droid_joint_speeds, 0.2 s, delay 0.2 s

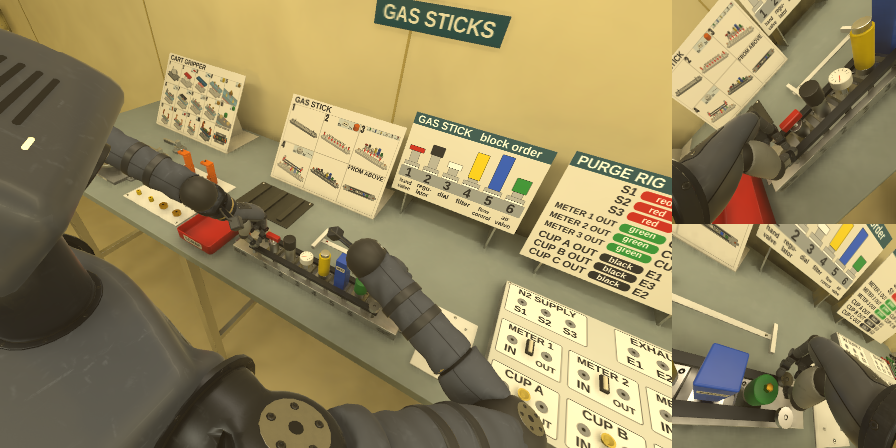R joints 56 42 -65 121 31 -97 81, 514 -165 906, 1 1 -100, 96 -28 0, 0, tips -2 35 121, 20 54 123, 7 44 65, -10 42 57, -22 41 52. L joints 106 56 -124 131 42 -55 81, 464 177 908, 1 -1 -100, -97 22 -1, 0, tips 27 -44 120, 18 -59 125, 7 -44 64, -10 -42 57, -22 -41 52. Torso joints 676. Base. Camera 32 -277 1520, 67 34 -66, 51 -85 8

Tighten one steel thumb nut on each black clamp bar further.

[0.02, -0.04, -0.01, -0.02, -0.01, -0.02, 0.00, 0.81, 0.027, -0.008, 0.002, -0.007, 0.019, 0.001, 0.000, 0.001, 0.008, 0.000, 0.000, 0.000, -0.001, -0.002, 0.007, 0.00, 0.03, -0.01, -0.02, 0.00, 0.04, -0.04, 0.76, -0.017, 0.033, -0.001, -0.004, -0.006, -0.002, -0.002, 0.002, 0.007, 0.000, 0.000, 0.007, 0.000, 0.000, 0.000, -0.001, 0.000, 0.000, -0.01]
